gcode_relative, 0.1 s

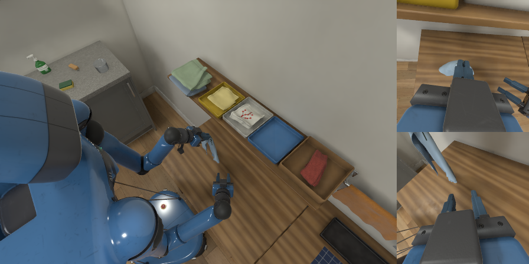R 453 -151 166, 58 59 -56, 71 -70 0, 40. L 505 33 277, 72 -12 -68, -16 -99 1, 4. Base. Camera 205 -392 1138, 28 47 -84, 78 -62 -9

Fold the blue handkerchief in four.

T2 G91 G1 X0.0 Y0.5 Z16.4 A0.0 B-0.9 C1.1 S0.8
